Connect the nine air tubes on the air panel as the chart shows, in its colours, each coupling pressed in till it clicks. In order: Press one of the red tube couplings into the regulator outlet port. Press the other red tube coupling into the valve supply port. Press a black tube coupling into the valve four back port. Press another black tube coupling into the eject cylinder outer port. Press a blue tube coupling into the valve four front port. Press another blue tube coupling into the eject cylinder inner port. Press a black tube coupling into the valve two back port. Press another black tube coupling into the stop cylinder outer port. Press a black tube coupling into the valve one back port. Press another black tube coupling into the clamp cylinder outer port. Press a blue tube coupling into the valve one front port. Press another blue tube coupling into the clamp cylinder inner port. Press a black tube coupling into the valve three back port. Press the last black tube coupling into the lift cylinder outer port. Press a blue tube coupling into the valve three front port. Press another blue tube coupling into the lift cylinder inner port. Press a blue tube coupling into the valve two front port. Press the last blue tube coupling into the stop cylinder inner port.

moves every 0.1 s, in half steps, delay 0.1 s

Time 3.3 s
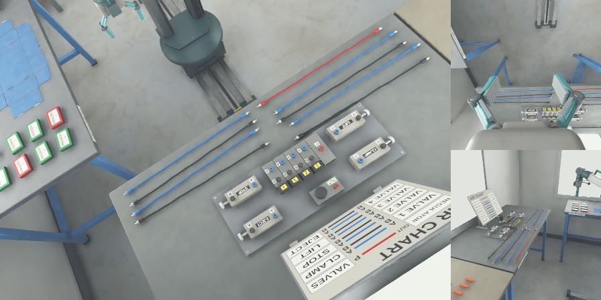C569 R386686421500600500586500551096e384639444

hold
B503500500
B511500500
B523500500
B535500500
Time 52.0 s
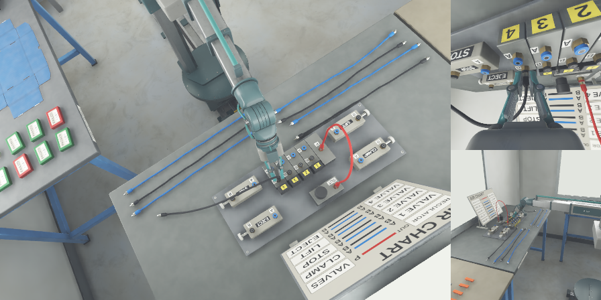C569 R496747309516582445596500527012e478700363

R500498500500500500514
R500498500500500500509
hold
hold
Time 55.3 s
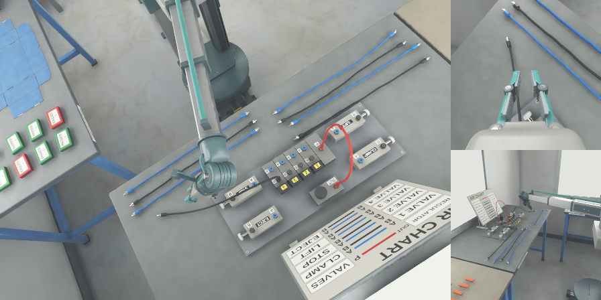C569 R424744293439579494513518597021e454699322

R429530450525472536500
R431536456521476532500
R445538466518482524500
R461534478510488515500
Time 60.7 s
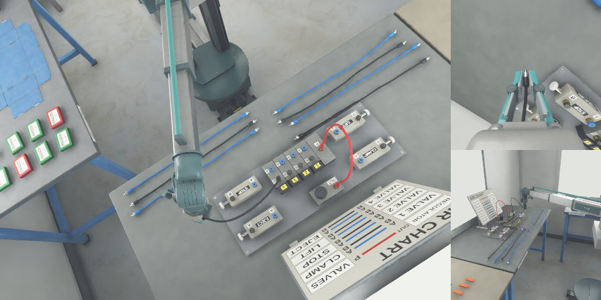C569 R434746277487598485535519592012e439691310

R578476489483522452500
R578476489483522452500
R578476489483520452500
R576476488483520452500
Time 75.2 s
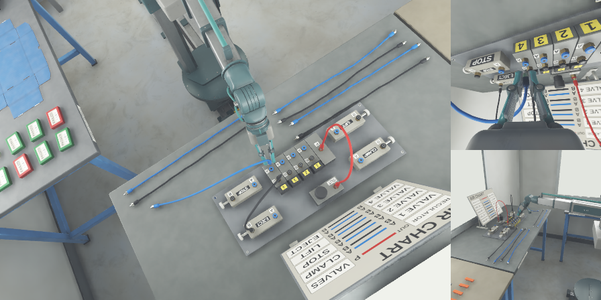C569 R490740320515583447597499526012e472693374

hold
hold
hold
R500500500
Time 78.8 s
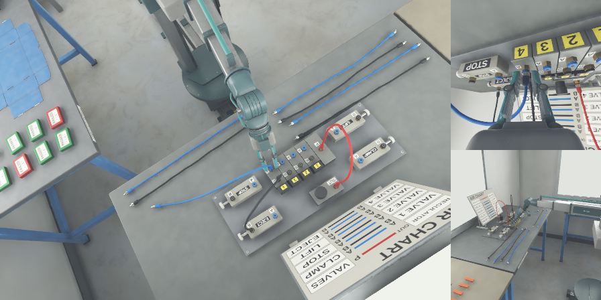C569 R491747318515582445596500527021e473700372

R478478529502494506500
R461468538508490512500
R444468537512484521500
R430472528518478527500
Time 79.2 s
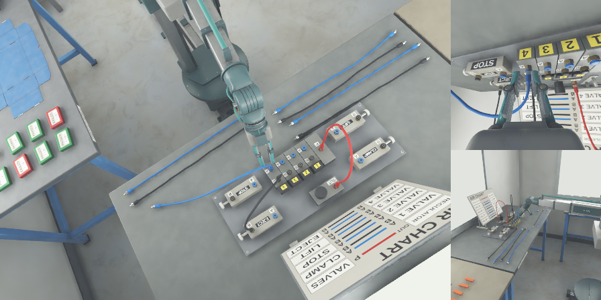C569 R487744322514584447595503530021e470697375

R422480513520474533500
R419488500523472536500
R421492491523472536500
R419496485524472537500
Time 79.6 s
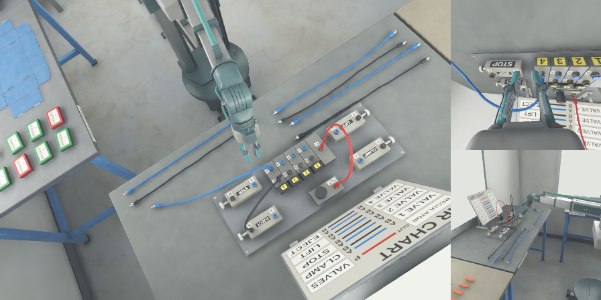C569 R476740324506590457589515543021e464691373

R419498482524470537500
R418500480524470537500
R418500478525470536500
R420500476524472535500
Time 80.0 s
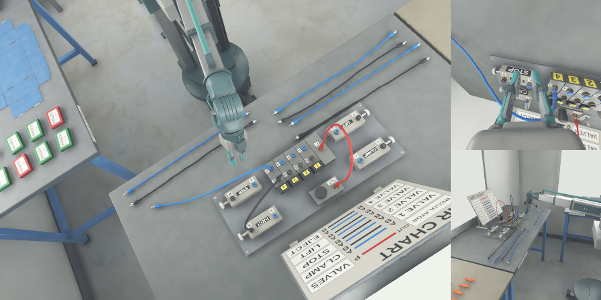C569 R463740322493595468577525559021e460688365

R417502473524472537500
R416502472524472537500
R416502469524472537500
R416502469525472536500
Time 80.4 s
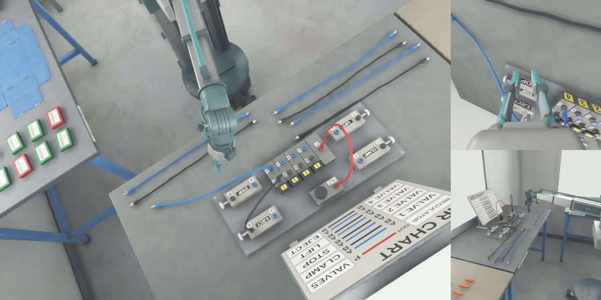C569 R450740317479595478561530573021e456688355

R416504466524472535500
R416504466524472535500
R418506462523470536500
R418506462524470537500
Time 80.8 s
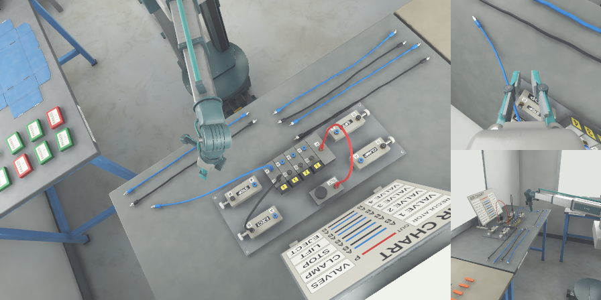C569 R438741312464592486543530585021e453689346

R421508459524472537500
R424510460525472536500
R425512458525472536500
R427512457525472536500
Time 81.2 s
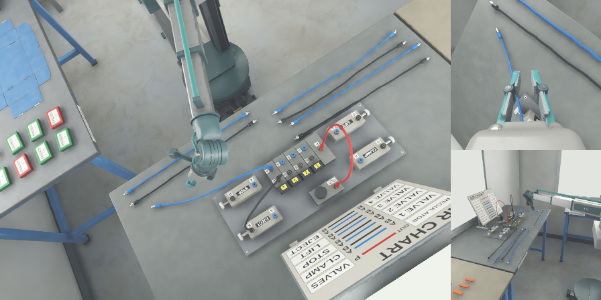C569 R425742306449585491524525594021e450693337

R428514456525472536500
R430516454525472536500
R433520455525472536500
R433524455524472535500
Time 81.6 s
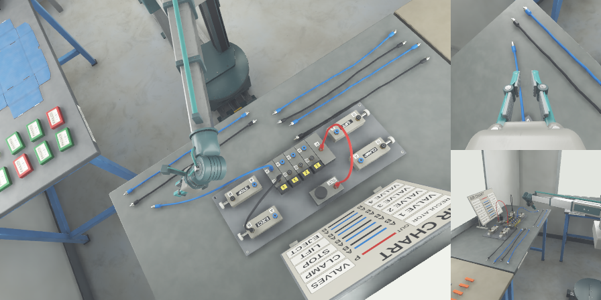C569 R414744299434575493506514599021e447700329

R438530458521474532500
R443536464518478527500
R455536475513484518500
R469532485508490512500
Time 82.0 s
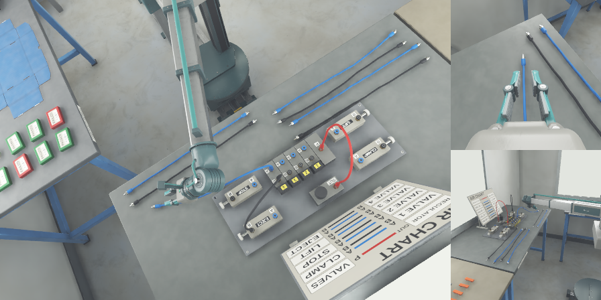C569 R405749293424564491491503600021e444710323

R482522491
R492512496
hold
hold
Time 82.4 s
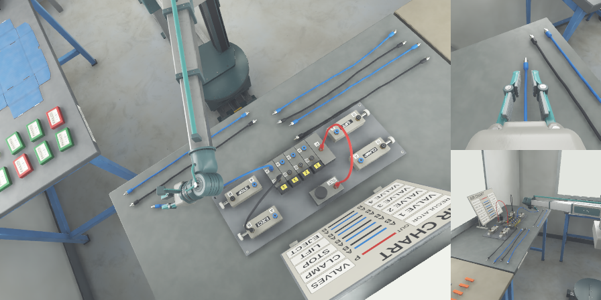C569 R402752291422562490488500599021e442715321

hold
hold
hold
hold
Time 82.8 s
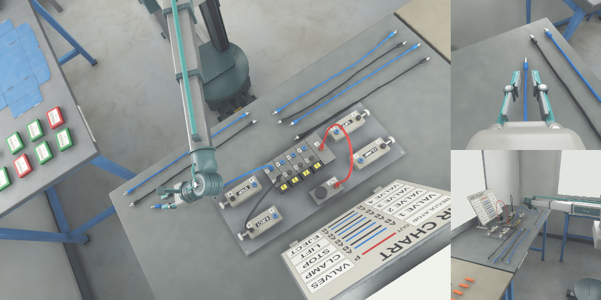C569 R402753291422562490488500599021e442715321

hold
hold
hold
hold
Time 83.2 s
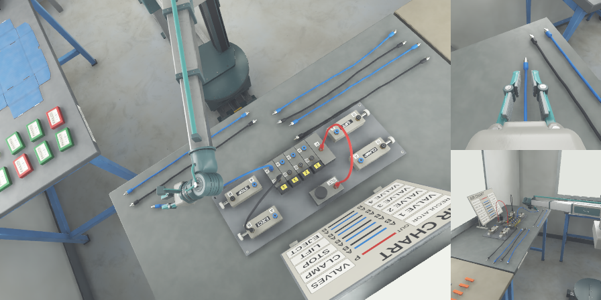C569 R402753291422562490488500599021e442715321

R494502500
R485504497
R468510496
R454516495
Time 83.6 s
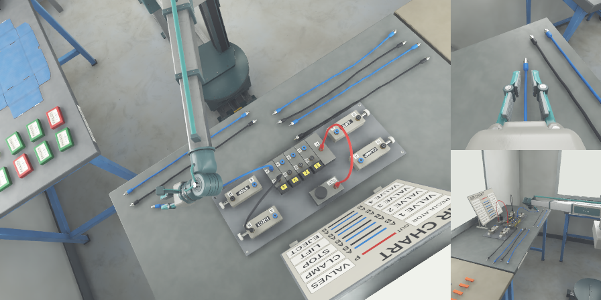C569 R401753291422562490488500599021e442716321

R445524494
R444532492
R454534495
R468534496
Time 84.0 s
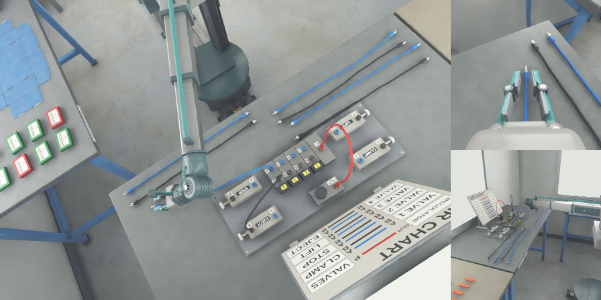C569 R393757290422562490488500599021e435718320

R480528498
R489522499
hold
R499508498
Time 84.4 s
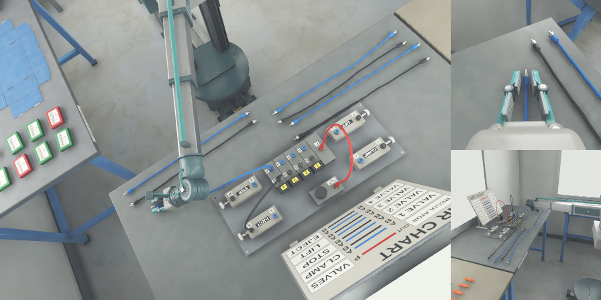C569 R389761290422562490488500599021e431722320

hold
R500504500500500500490
R500504500500500500490
R500504500500500500490
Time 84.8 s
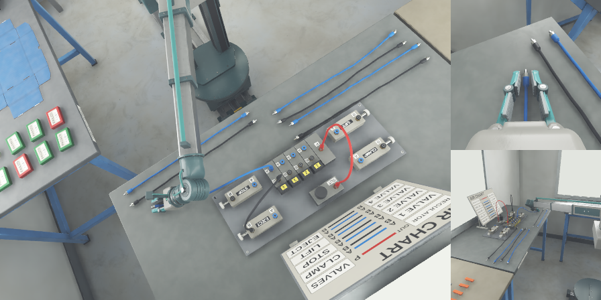C569 R389761290422561490488500599021e431723320

R500504500500500500481
hold
hold
hold
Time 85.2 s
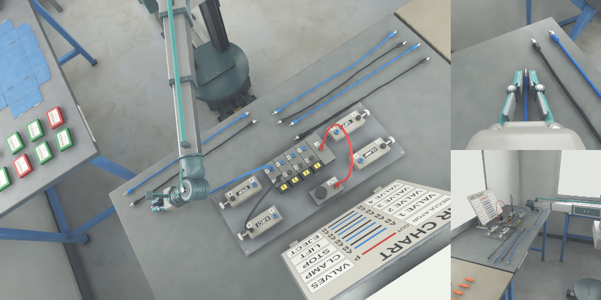C569 R389761290421561490488500599012e431723320

hold
R500502500
R502492499
R506480498499502496500
R521462498497506490500
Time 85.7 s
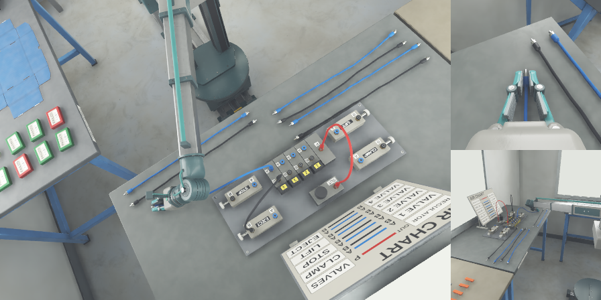C569 R389761289422561490488500599012e431723320

R540448498493510480500
R566446497490514469500
R583454496486516462500
R596466492484518456500
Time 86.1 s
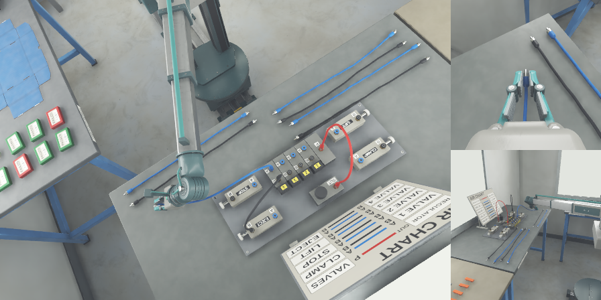C569 R396754289428569492493505600012e433714319

R601476493484520453500
R600482494484520453500
R591486493485518458500
R567490496490514469500
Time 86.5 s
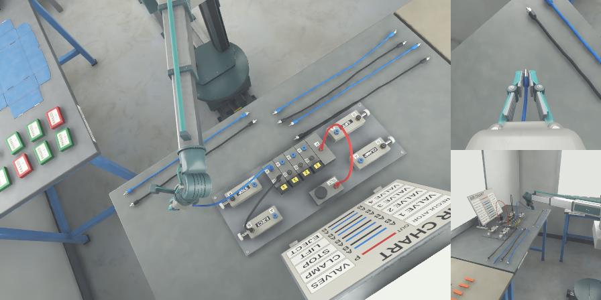C569 R411750288446584492505513599012e438703318

hold
hold
hold
hold
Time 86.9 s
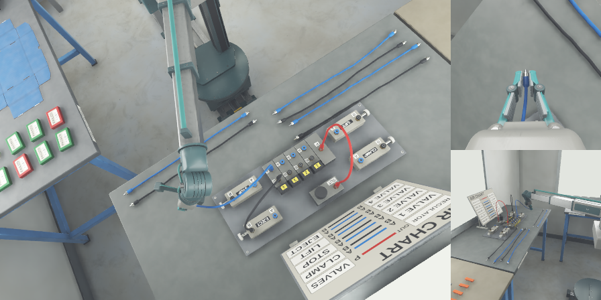C569 R417749288454588491512516598012e440699318

hold
R527496498495506488500
R554492496492510475500
R584488494487516463500
R599484493484518456500
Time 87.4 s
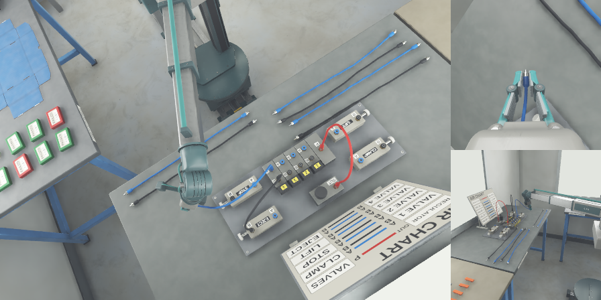C569 R422748288460591490516517597012e440697318

R606482492484520453500
R609480492483522452500
R610480491484522450500
R609480492484522450500
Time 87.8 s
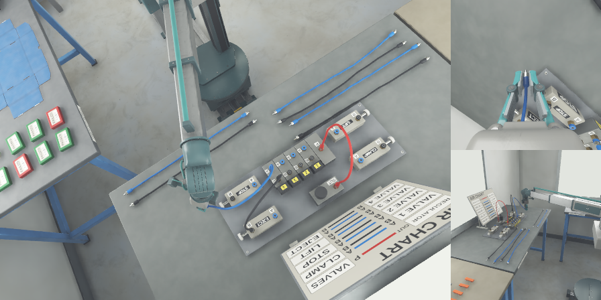C569 R438746286482597485531520593012e444692319

R609480492484522450500
R607478493483522452500
R606478492483522452500
R604476493483520452500
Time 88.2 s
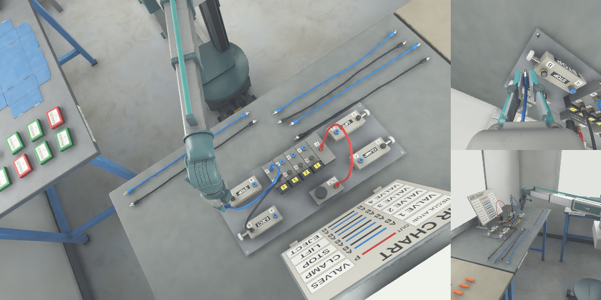C569 R454743285505597478546517587012e447689322

R603476492484520450500
R601478493484522450500
R604482490486522452500
R605488487484522453500
